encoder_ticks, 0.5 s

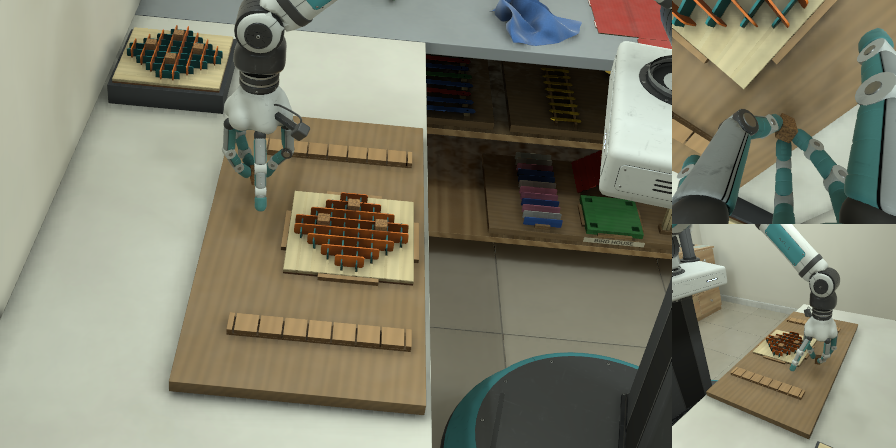R joints -12 53 79 1 48 9, 679 138 81, -1 1 -100, 100 5 -1, 15, tips 0 -16 147, 102 -33 138, 10 14 148, -9 12 146, -103 -34 137. Torso joints 710. Camera 292 1443 1068, 15 -77 -63, -97 -25 7
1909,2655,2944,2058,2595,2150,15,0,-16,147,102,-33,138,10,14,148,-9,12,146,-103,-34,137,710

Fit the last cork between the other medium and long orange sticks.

1873,2559,3083,2135,2598,2212,0,0,-11,145,97,-32,141,7,7,144,-7,10,145,-96,-31,142,710
